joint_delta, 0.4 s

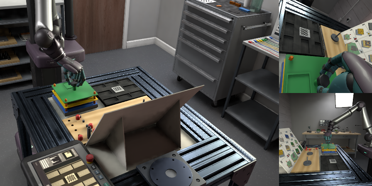R joints 23 23 5 99 42 56 -100, 519 -41 959, 0 0 -100, 54 84 0, 22, tips 15 27 124, 24 64 125, 6 64 125, -10 43 56, -22 42 51. Torso joints 616. Base. Camera 1597 -444 1643, -69 49 -53, 53 84 9

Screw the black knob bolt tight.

R442424465603532296724485t501513497i499494498m500493498r500500500l500500500 B500500500
